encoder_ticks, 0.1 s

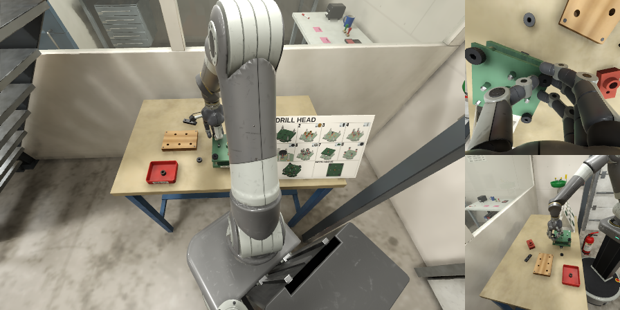R joints 27 25 8 112 -18 51 -14, 523 -171 123, 0 0 -100, 97 -26 0, 21, tips 0 -18 174, 30 3 171, 0 25 179, -30 0 171. Torso joints 816. Base. Head -36 55. Camera -4 114 795, 46 -34 -82, -59 -81 0
2353,2330,2138,3323,1838,2628,1885,21,0,-18,174,30,3,171,0,25,179,-30,0,171,816,0,0,2048,1638,2674

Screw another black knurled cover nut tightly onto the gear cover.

2315,2334,2097,3312,1862,2633,2047,5,0,12,159,30,2,171,0,-3,169,-30,-1,171,816,0,0,2048,1638,2674
